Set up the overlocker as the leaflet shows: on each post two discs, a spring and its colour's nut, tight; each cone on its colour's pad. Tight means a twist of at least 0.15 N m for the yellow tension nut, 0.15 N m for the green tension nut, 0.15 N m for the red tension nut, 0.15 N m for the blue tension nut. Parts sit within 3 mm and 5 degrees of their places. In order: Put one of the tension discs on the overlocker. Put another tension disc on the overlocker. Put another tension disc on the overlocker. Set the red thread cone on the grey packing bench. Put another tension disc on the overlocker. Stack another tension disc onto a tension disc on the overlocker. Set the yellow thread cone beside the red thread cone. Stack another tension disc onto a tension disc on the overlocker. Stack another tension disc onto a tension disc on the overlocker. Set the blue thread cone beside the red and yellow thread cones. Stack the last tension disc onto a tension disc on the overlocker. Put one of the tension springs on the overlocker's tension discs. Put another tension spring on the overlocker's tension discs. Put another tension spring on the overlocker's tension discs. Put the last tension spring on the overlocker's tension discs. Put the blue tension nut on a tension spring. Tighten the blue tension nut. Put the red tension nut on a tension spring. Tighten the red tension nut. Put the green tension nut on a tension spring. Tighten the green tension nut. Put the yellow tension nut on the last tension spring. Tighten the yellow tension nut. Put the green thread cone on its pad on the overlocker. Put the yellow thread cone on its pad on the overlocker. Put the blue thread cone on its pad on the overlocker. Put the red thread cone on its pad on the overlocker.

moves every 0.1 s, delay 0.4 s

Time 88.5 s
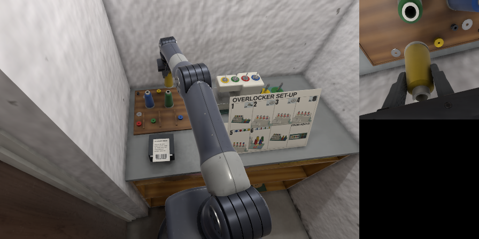C554 R482664443495596527401499483040e509591349 E493554

R517492449498512500500
R516497448499512500500
R515502447500512500500
R515505447500512500500
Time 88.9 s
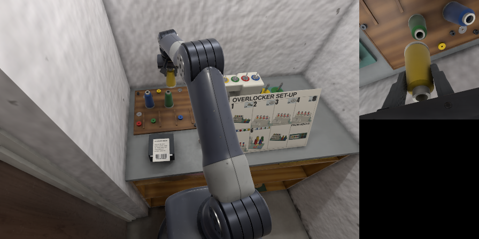C554 R487651426500596527400500499040e511565337 E493554

R515508447499512500500
R516511446499513500500
R517514447500513499500
R516517449500512499500
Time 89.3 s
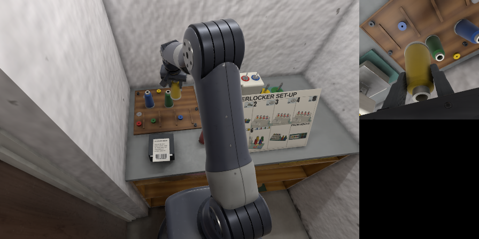C554 R494651404504596526402499518040e514548323 E493554

R515520451500512500500
R515523453500512500500
R513529459500509500500
R509536469500506500500
